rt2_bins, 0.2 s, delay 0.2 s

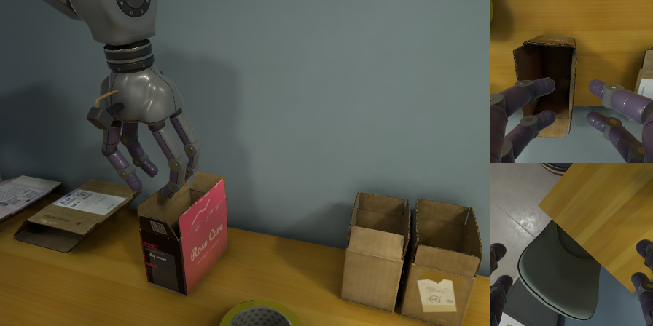R 601 25 363, 0 0 -100, 0 100 0, 151, tips 22 -87 176, 22 87 176, -22 87 176, -22 -87 176. L 415 667 169, 10 10 -99, -68 74 0, 40, tips 22 30 176, 22 -29 176, -22 -29 176, -22 29 176. Camera 323 141 423, 38 83 -41, 91 -42 -2

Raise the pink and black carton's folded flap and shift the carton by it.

0 128 128 128 128 128 128 0 128 128 128 128 128 128 128 128 128 128 128 128 121 122 153 128 128 128 86 128 141 128 128 114 128 128 114 128 128 142 128
